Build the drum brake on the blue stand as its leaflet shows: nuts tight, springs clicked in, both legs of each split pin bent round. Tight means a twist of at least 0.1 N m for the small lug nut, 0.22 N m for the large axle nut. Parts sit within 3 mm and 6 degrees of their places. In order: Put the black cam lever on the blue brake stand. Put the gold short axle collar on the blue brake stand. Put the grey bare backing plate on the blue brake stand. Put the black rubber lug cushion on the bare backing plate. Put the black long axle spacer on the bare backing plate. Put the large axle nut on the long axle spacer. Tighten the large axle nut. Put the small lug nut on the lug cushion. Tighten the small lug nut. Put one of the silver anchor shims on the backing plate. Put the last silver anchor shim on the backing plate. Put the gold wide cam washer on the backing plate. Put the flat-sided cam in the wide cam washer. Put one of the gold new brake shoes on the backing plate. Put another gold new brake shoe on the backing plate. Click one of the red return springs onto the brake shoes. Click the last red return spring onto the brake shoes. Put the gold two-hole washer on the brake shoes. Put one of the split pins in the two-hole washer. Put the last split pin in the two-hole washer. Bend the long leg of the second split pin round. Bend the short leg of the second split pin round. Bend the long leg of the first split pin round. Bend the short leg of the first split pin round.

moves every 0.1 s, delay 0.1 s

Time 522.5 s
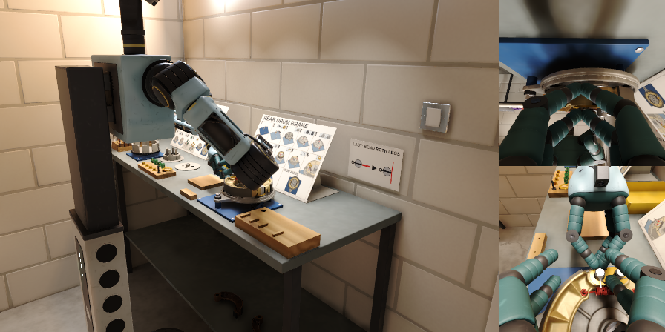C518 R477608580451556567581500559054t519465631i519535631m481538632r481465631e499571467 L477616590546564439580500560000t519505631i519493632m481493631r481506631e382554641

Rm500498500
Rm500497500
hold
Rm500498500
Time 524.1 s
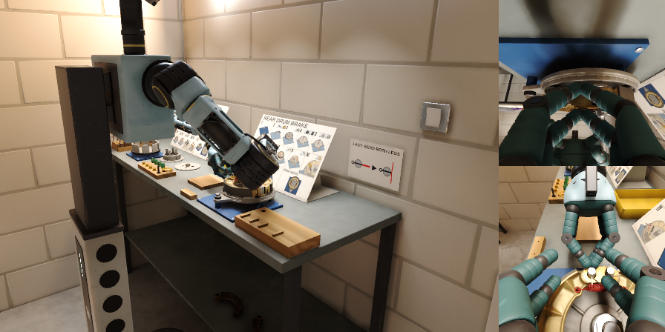C518 R483605579448550570580500560054t519465631i519535631m481533631r481465631e499570465 L477616590546564439580500560000t519505631i519493632m481493631r481506631e382554641

R526496500508500506500
R517497500m500501500
hold
hold
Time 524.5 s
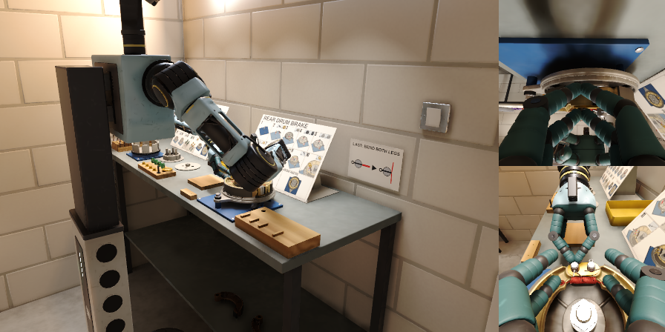C518 R489604579446542573580500560054t519465631i519535631m481535631r481465631e498572466 L477616590546564439580500560000t519505631i519493632m481493631r481506631e382554641

R500500499
hold
L500499499500500500500
R500500499 L499498500
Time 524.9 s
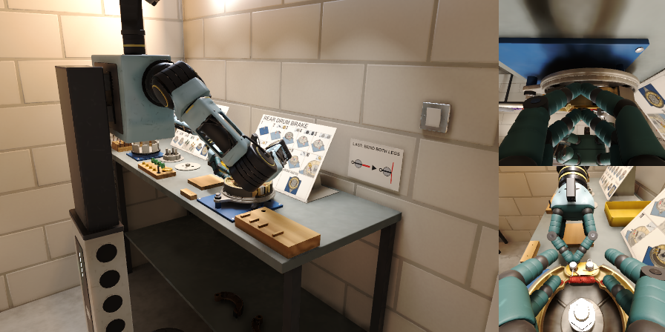C518 R489604579446542573580500560054t519465631i519535631m481535631r481465631e498572466 L477616590546564438580500560000t519505631i519493632m481493631r481506631e382554641

L498496501
L497496503
L496497506
L495501508t500493497i500511495m500509496r500490496
